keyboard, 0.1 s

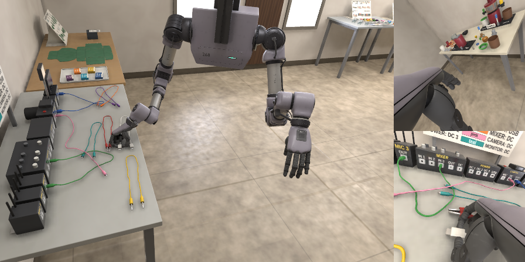R -344 900 1103, 1 94 -35, -100 3 6, 6, tips 15 31 108, 22 59 109, 5 45 64, -12 42 58, -28 40 53. L 369 635 740, 0 100 0, 19 0 98, 96, tips 15 12 123, 26 -106 124, 5 -106 125, -16 -106 122, -40 -102 103. Base. Camera 897, 4 57 82, 100 -6 0

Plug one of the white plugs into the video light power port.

R> r4 x6 thumb 0 4 -2 index -1 -5 -3 middle 0 0 1
